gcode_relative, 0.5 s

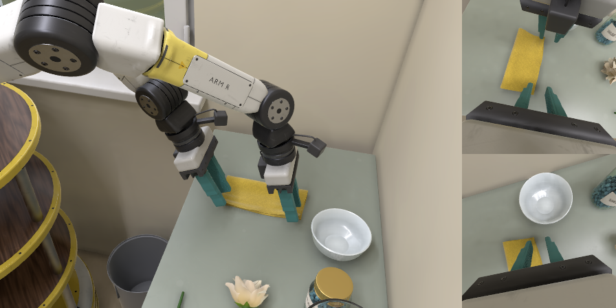R 665 -580 844, 21 -23 -95, -73 -68 0, 32. L 558 -465 846, 32 -34 -89, -73 -68 0, 32. Camera 206 -997 1499, 44 63 -65, 84 -54 4

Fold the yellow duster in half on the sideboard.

T1 G91 G1 X12.1 Y17.7 Z82.3
T2 G91 G1 X10.6 Y19.0 Z81.2
